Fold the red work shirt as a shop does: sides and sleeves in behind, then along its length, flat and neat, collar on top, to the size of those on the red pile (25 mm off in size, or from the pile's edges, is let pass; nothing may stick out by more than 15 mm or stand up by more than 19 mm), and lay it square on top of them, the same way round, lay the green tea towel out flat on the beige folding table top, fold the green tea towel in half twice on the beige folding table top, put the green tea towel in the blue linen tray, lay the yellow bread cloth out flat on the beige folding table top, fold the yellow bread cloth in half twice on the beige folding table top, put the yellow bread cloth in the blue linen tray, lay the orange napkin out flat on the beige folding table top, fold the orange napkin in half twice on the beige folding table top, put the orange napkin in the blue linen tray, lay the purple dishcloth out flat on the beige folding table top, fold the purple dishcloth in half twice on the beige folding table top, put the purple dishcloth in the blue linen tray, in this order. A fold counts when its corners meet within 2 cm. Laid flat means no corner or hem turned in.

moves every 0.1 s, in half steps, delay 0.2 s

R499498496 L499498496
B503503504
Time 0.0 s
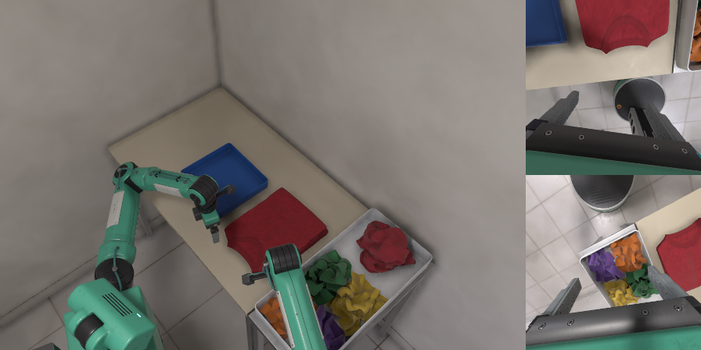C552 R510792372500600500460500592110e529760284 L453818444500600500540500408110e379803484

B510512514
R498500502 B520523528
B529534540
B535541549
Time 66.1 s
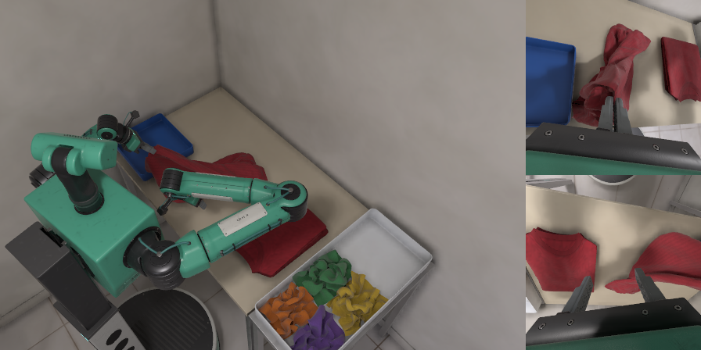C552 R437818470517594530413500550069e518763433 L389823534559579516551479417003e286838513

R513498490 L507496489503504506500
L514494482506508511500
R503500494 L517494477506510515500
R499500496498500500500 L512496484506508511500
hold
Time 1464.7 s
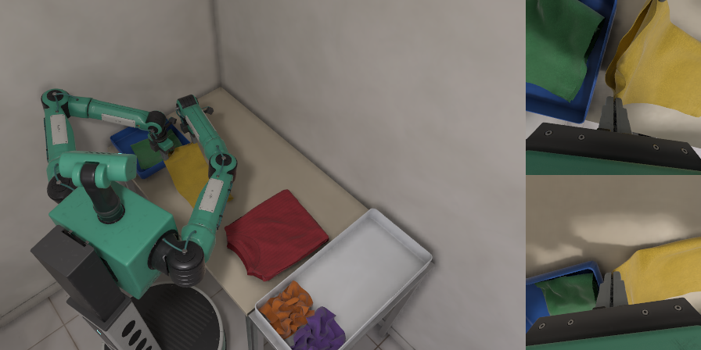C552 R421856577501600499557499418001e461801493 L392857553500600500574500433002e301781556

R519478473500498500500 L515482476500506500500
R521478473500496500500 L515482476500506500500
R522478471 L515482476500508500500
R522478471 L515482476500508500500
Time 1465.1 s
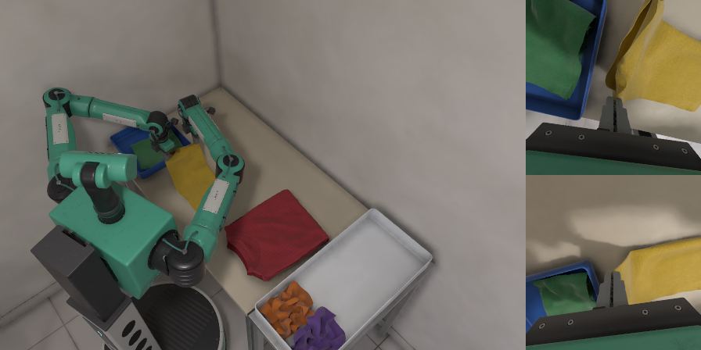C552 R424853573501600499558499419001e469800492 L394854550500600499572500430002e303780556

R520480471500498500500 L515482476500506500500
R520482469 L517484474500506502500
R522484469 L517486474500506502500
R522484467498498500500 L519488473500506500500
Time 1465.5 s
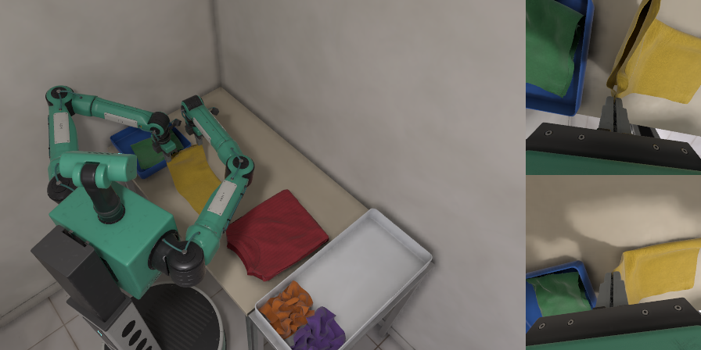C552 R428849568501600499560499420001e477799489 L397851546500600499568500427002e306778557

R522486467 L519488473500506500500
R522486467500498500500 L517488474500506500500
R522486469 L517488474500506500500
R518488471 L515490476500506500500e520490501
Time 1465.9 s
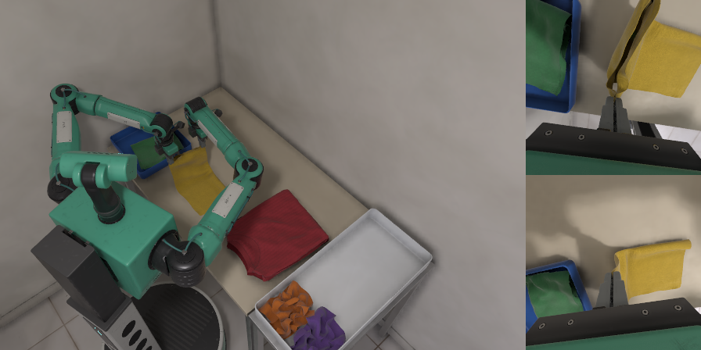C552 R433846562501600499560498420001e485798485 L401848540499600500565500424002e311777558

R517490476 L511492480
R512492482 L508494487500502500500
R507492489500498500500 L505494491500502500500
L501498494
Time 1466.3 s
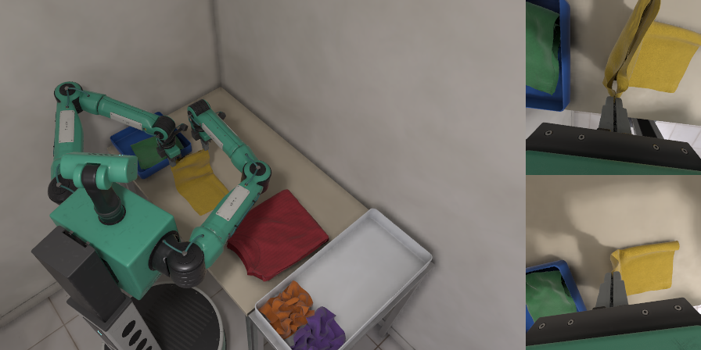C552 R437844556501600499561499421001e492799482 L404846536499600500562500422002e316775559

hold
R502498498
L501498496
hold
hold
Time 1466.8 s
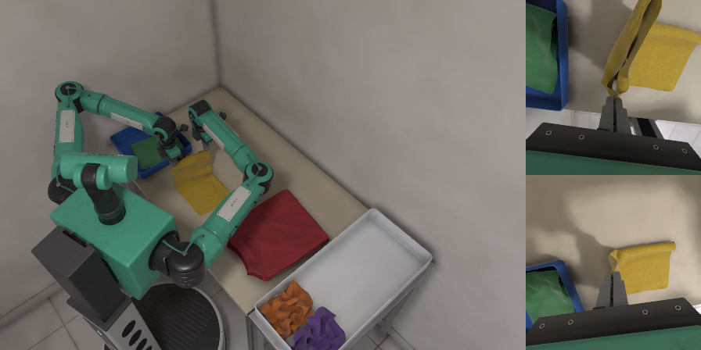C552 R437843555501600499561499421001e493798481 L404846535500600500562500421002e316775559

hold
R503500494 L501500496500502500500
R507500489 L505500491
R512502482 L512500484500504500500
R515502478500498500500 L517502477500508500500
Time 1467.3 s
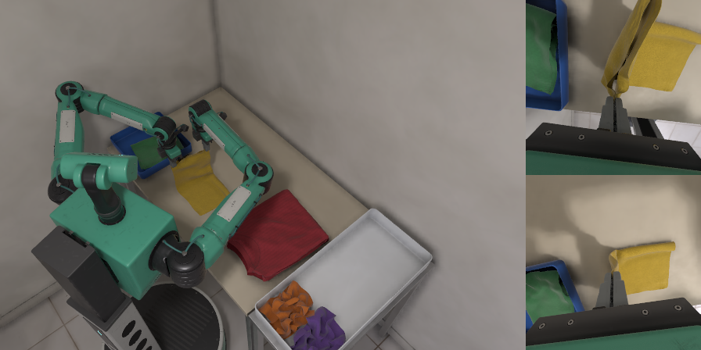C552 R438843555501600499561499421001e493799481 L404846535500600500561500421002e316775559

R520504471500496500500 L520504471500510500500
R522506467 L522506469500510500500
R523510465500496500500 L524508468500510500500
R522512467 L522510469500510500500
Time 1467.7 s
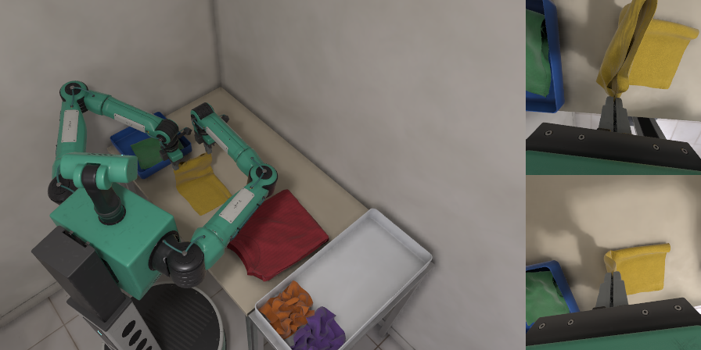C552 R441844550501600499563499422001e499800477 L408847530500600499557500418002e323775560

R522514469 L522514471500510500500
R522516469500498500500 L522516471500510500500e541504505
R522518469e525520476 L522518471500510500500
R520522469 L523520473500510498500
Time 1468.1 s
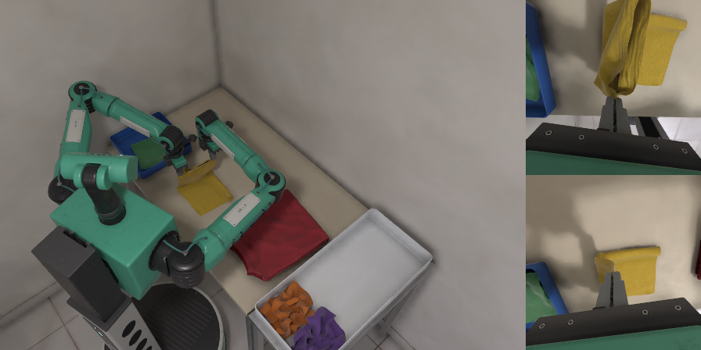C552 R446847544501600499564499423001e505802472 L413850525499600499551500414002e331776561

R518526471498498500500 L521524473500512500500
R519522473 L521522475500512500500
R517526474500498500500 L519524475502510500500
R517528474500498500500 L517524477502510498500
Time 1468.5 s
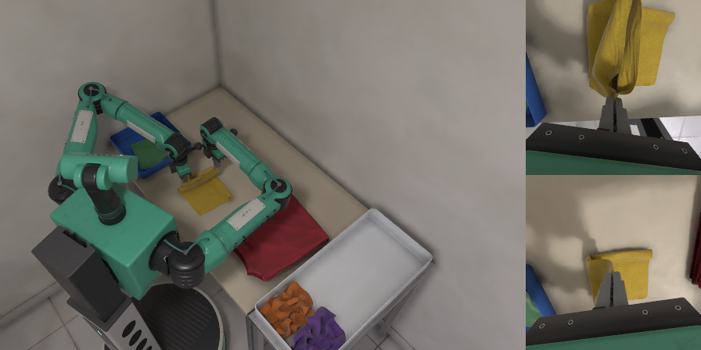C552 R449852539501600499565499424001e509805468 L417854520499600499545500411002e337778561

R515530476 L517526477500510500500e534512499
R513528478500498500500 L515528478500510500500
R511526480 L513526480500508500500
R510522483500498500500 L512522482500508500500
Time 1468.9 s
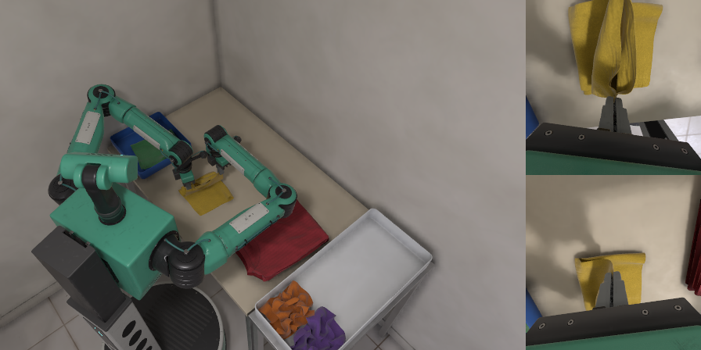C552 R453858534501600499566499425001e513808464 L421860515500600500538500408002e344781561

R506514487 L508514487
R505508491 L503508492500504500500
R501504496
L500500498
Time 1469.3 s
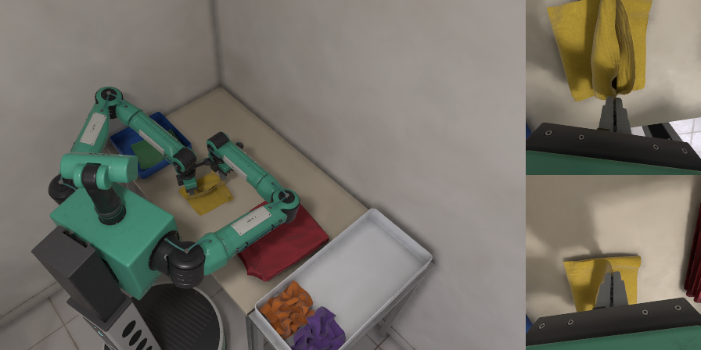C552 R455863530501600499566499425001e515811460 L423865512499600500533500406002e349783561

hold
R500498498
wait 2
R498494500 L496496501500498500500
R495490505 L493490505
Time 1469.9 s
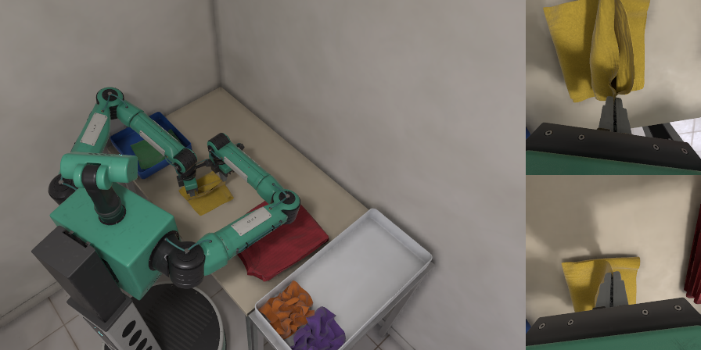C552 R456863530501600499566499425001e515811460 L424865512499600500532500405002e350784561

R489482512 L487482512500494500500
R484476516 L484476516500492500500
R481468523500502500500 L481472521500490500500
R477466527 L477468525500488500500
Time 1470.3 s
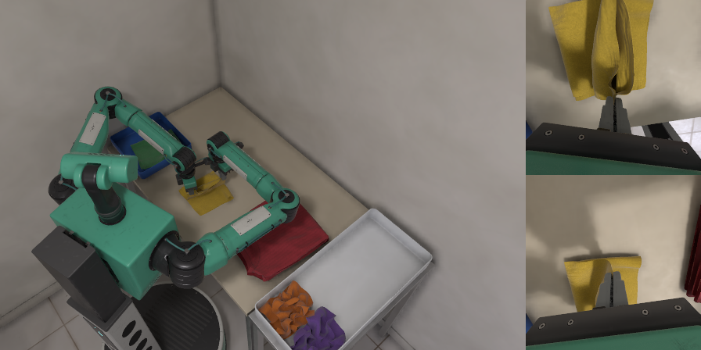C552 R455862531501600499567498425001e514810461 L422863513499600500535500406002e347783561

R476466530 L475468526500488500500
R474468530502502500500 L475470528500488500500
R474468530 L475474528502488500500e460482499
R474470532 L474476528500488500500
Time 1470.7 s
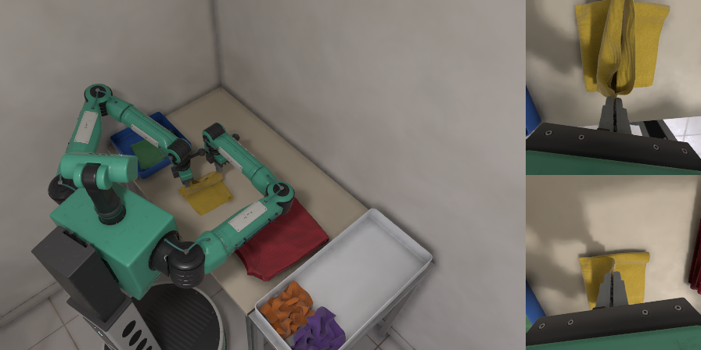C552 R450855537501600498566498425001e510807467 L418857519500600499542500409002e339780561

R474474534 L474478530500488500500
R472478534500502500500 L474480532500488500500
R473478536 L474482532502486502500
R473482536502502500500 L472486532500486502500
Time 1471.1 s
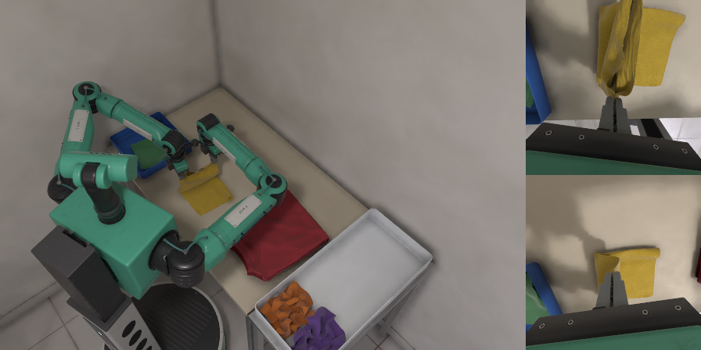C552 R445850544501600499565499424001e503803473 L413853525500600499550499413002e329777561

R473488538502502500500 L470490532500488500500
R473492538500504500500 L470494534500488500500
R474494534500504500500 L472498532502488500500
R480498529502504500500 L476502530502490500500
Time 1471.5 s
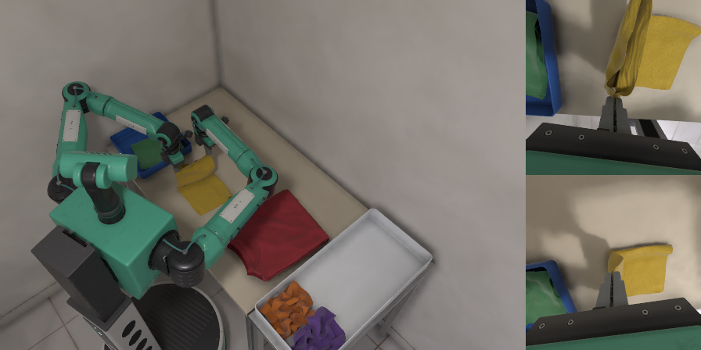C552 R439846553501600499564499423001e495801480 L407850532500600499558500418002e320776560

R487500520 L483502521500492502500
R491498511 L489500510e488498498
R497498505 L494498503
hold
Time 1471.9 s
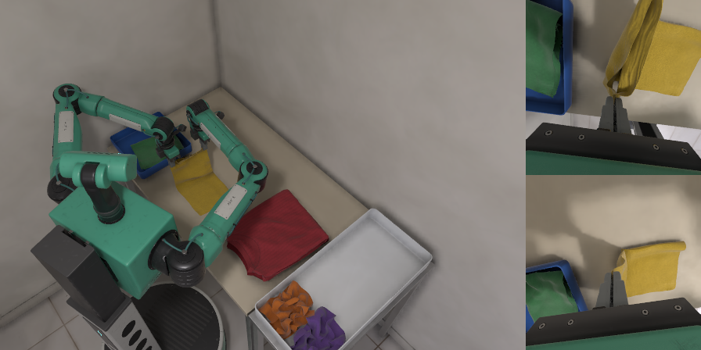C552 R434846560501600499562499421001e487800484 L401850539499600499564500423002e312777559

hold
hold
hold
hold
hold
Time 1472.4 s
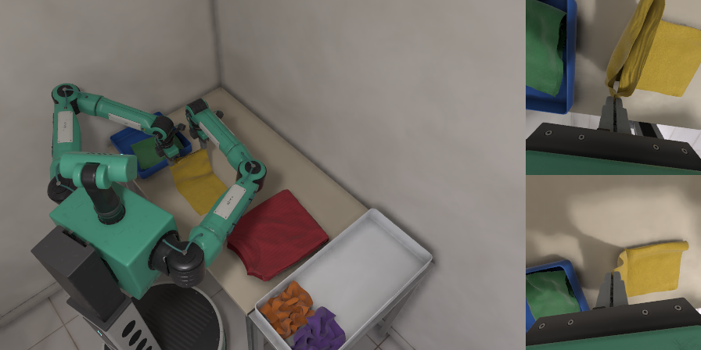C552 R434846560501600499562499421001e487800485 L401850540499600500564500423002e312777558

R503498494 L503498494
R507498489 L507500489500502500500
R512498482 L512500484500504500500
R517498477500498500500 L515502478500506500500
R522500471 L521502473500508500500
R524500466500496500500 L522504469500508500500
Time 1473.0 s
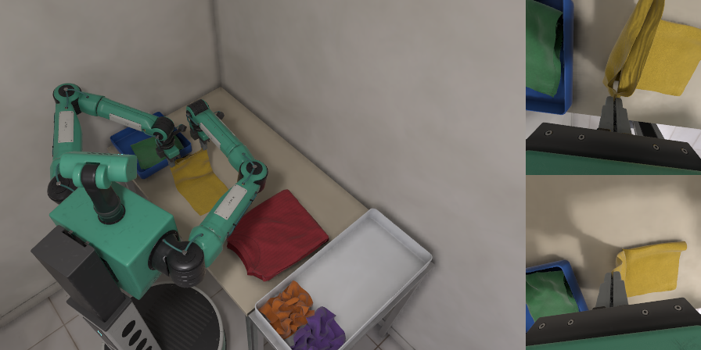C552 R435846559501600499562499421001e488800484 L402851538499600499563500422002e314777559

R524502466500496500500 L524506466500510500500
R524504466500496500500 L524508466500510500500
R524508466 L524510468500510500500e539500505
R524512466500498500500 L522512469500510500500
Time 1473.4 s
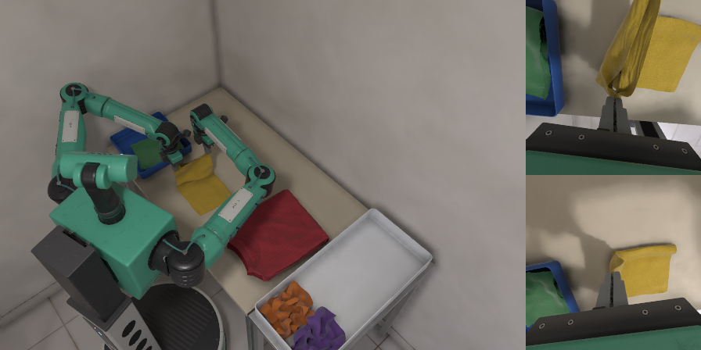C552 R439847553501600500563499423001e495801479 L406852533499600500558500419002e320777560

R522514467 L522514469500512500500
R522516469 L522516469500512500500
R522518469498498500500 L522518469500510500500
R520520469 L520520471500510500500
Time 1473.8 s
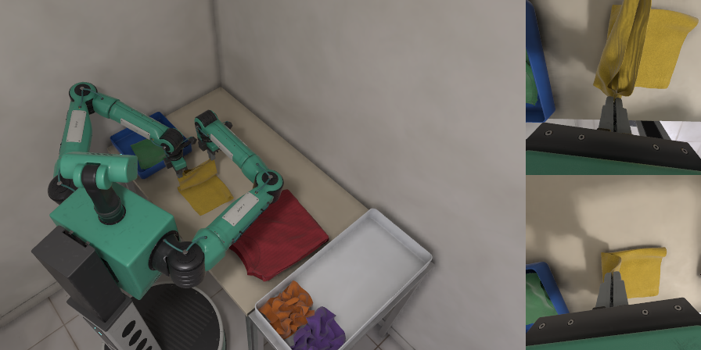C552 R444850546501600500564499424001e503804473 L412855526499600500550500414002e330778561

R518522471500498500500 L520522471500512500500
R519522473 L519520473500510500500
R518522471500498500500 L519520473500510500500
R518524471 L519522473500510500500
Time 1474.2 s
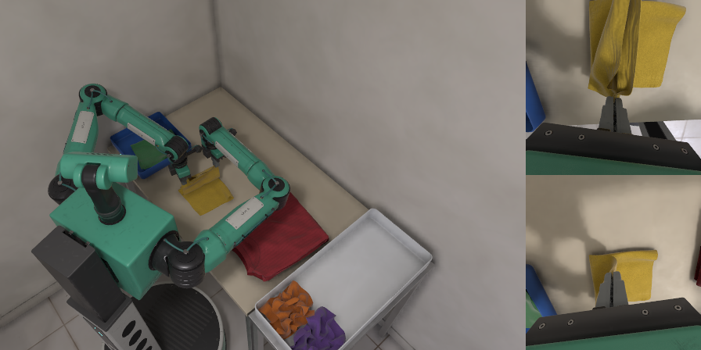C552 R448854541501600499565499424001e507806470 L416859521499600500544500410002e336780561

R517526474500498500500 L519524473500508500500
R517526476 L519524475500508498500e536510497
R517526476500498500500 L517524476500510498500
R517526474 L517524476502510500500
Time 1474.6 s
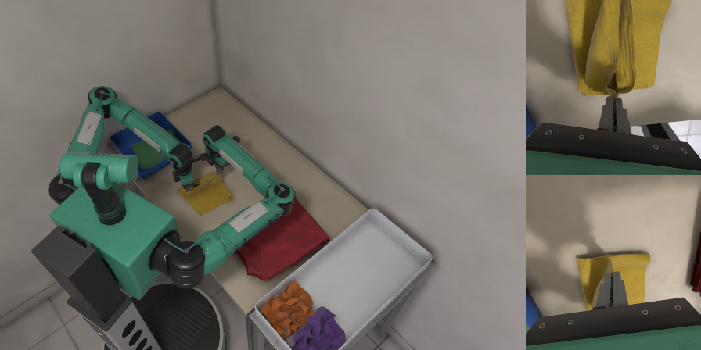C552 R452860535501600499566499425001e513810464 L420865515499600500538500408002e345784561

R517528474500498500500 L517524476500510500500
R517528476500498500500 L519524477500510500500
R513524480500498500500 L517522479500510500500
R512520482500498500500 L513518480500508500500
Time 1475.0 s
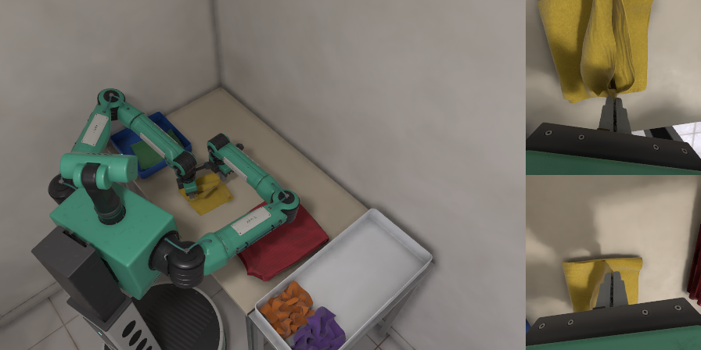C552 R456865530501600499567499426001e515812460 L423869511499600500532500405002e351786561

R508514487 L508510485500506498500
R505508493 L505506491
hold
hold
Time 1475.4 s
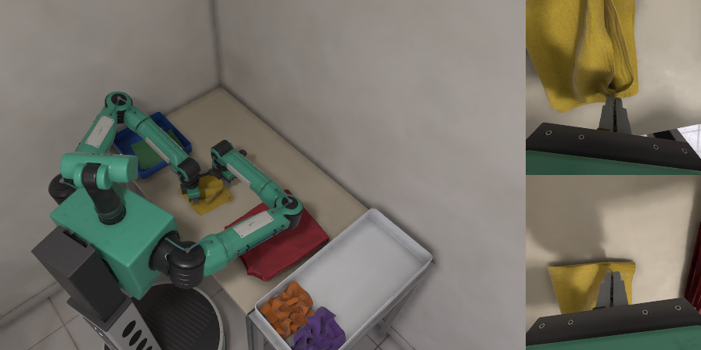C552 R458870527500600499568499426001e518815456 L427874507500600500526500403002e357789560

hold
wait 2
R498498500
hold
hold
